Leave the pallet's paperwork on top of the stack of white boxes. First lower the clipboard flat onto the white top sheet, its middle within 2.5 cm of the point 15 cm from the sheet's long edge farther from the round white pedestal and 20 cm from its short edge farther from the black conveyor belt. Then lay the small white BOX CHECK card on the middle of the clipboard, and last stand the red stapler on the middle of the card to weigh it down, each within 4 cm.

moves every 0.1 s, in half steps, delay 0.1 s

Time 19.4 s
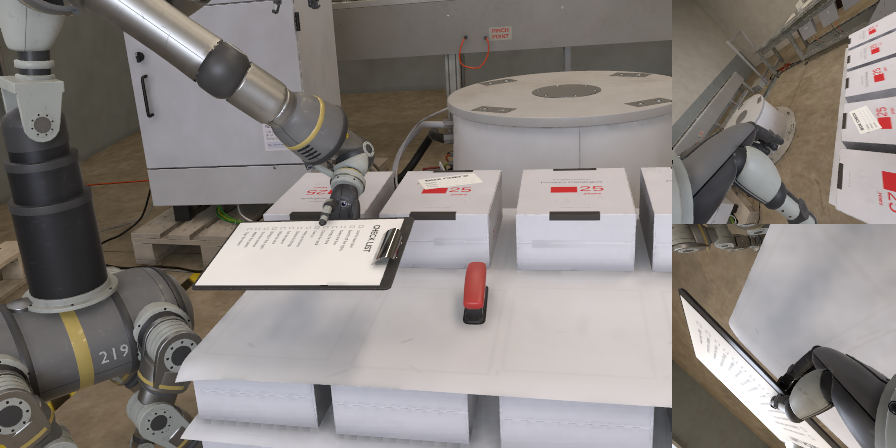C519 R488616581474490404492599492000t513531604i517542605m502542604r490541602l478540591e451547596 L479531699499600499416498445081t513510603i518411604m503411605r489410602l476412586e404529725

R500544500e505556479 L498546500e522560511
R502538500e506552473 L500538500e524526549
R502532502500500498500e505548469 L498530500e529502568
R505516503e505540467 L496512499502500498500e530492558
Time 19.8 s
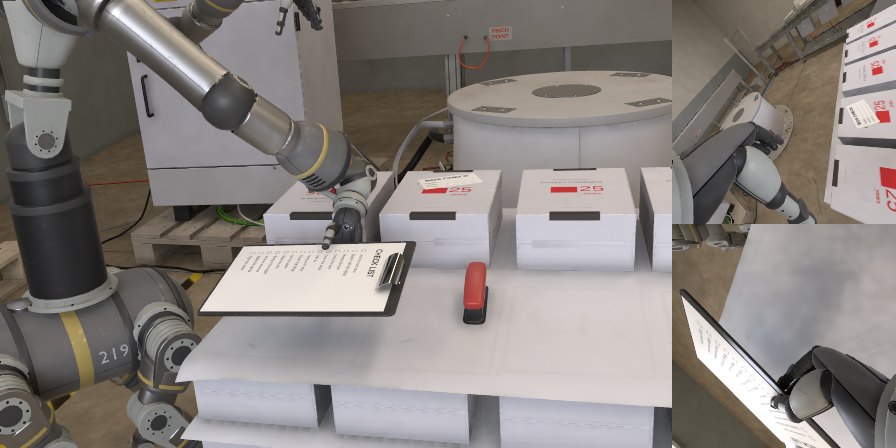C519 R488626580474489404491599491000t513531604i517542605m501542604r490541602l478540591e452559591 L479541699499600499416498445081t513510603i518411604m503411605r489410602l476412586e408542728

R504500501500500498500e499520482 L495496497e519488529
L497492496
L498496498500500500500
hold
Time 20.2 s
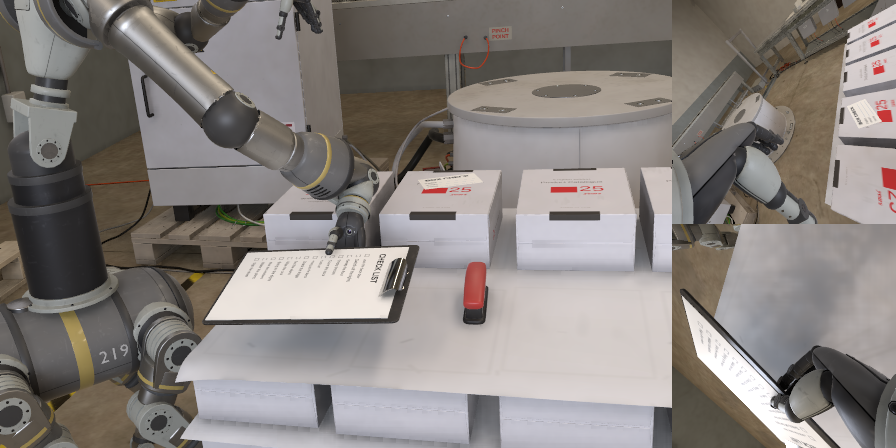C519 R489627581474491404493599492000t513531604i517542605m501542604r490541602l478540591e452564586 L479542699500600500416500445081t513510603i518411604m503411605r489410602l476412586e412540735

hold
R498504500500500500500t502533481m503489493r500499500
R498506500
R498512500502502502500
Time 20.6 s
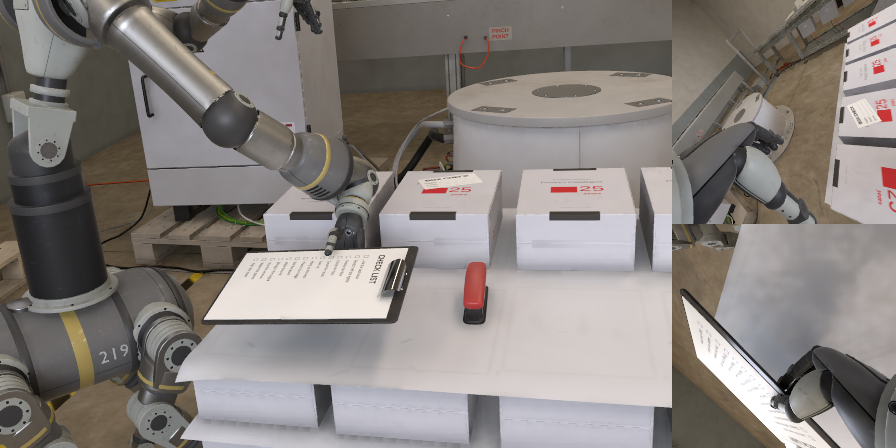C519 R488628581474491404493599493000t513531604i517542605m502542604r490541602l478540591e452565587 L479542699500600500417500445081t513510603i518411604m503411605r489410602l476412586e412540735

R498518500504502501500
R498518500506500501500 L500500500
R498520498508500501500
R500520498508500501500r500497499
